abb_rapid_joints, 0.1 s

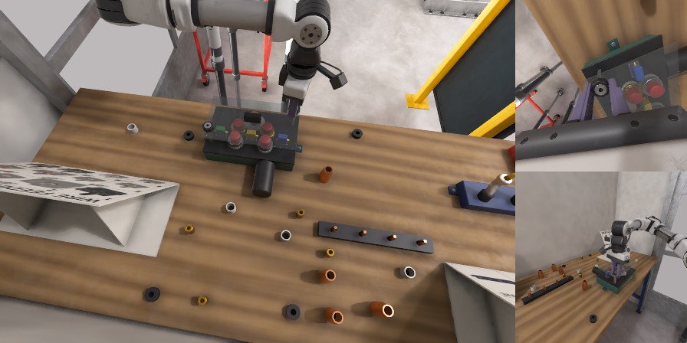R joints 37 108 -79 128 -69 87 13, 551 183 119, 0 0 -100, 98 -18 0, 25. Torso joints 590. Base. Camera 988 156 609, -44 -7 -90, -16 99 0
MoveAbsJ [37.0,107.9,-79.1,128.3,-69.4,87.3,13.0], vmax, fine, tool0;
g_MoveTo 24.5;
Set_torso [589.9];
Set_base [0.0,0.0,0.0];

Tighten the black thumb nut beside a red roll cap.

MoveAbsJ [37.1,109.2,-79.8,127.7,-68.9,85.8,38.7], vmax, fine, tool0;
g_MoveTo 14.5;
Set_base [0.1,0.2,0.0];
